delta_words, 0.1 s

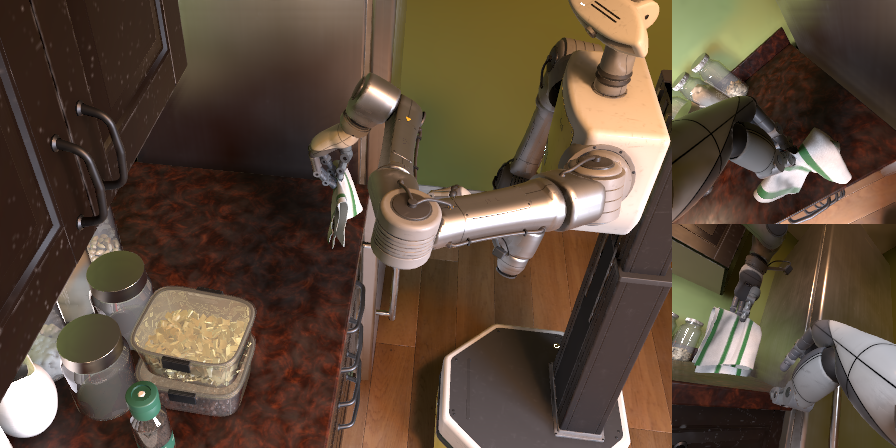R 209 1137 1246, -89 43 17, -33 -84 42, 15, tips 15 29 134, 16 73 136, 7 47 80, -11 43 71. L 6 1008 1222, 14 99 -2, 98 -15 -15, 0, tips 17 -42 134, 26 -53 135, 7 -54 136, -11 -51 132. Camera 2099, 1 69 73, 100 -1 0

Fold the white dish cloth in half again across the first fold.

R right 0 open 1t500500500i500500500m500500500r500500500 L left 6 down 4 away 1 tipaway 0t506457475i491526486m499516491r500499500
